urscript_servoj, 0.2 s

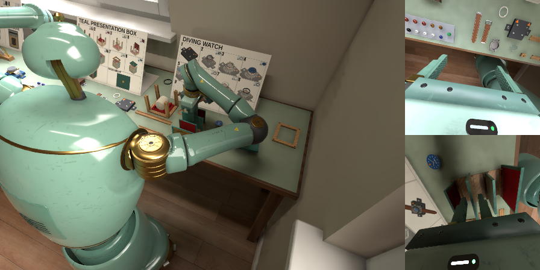R joints 105 48 -73 123 -132 128 117, 480 -194 88, 0 0 -100, -100 -3 0, 26. L joints 36 131 2 130 161 -95 60, 377 348 209, 0 0 -100, 0 -100 0, 110. Torso joints 123. Base. Camera -121 -505 749, 60 26 -76, 42 -91 2
servoj([1.8330, 0.8439, -1.2800, 2.1389, -2.3105, 2.2375, 2.0365]) # right
rq_move(195) # right
servoj([0.6334, 2.2829, 0.0294, 2.2768, 2.8127, -1.6516, 1.0394]) # left
rq_move(0) # left
set_torso([0.123])
set_base([0.000, 0.000, 0.0000])

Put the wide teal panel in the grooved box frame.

servoj([1.8317, 0.8409, -1.2807, 2.1377, -2.3115, 2.2371, 2.0385]) # right
rq_move(255) # right
set_base([0.000, 0.000, -0.0001])
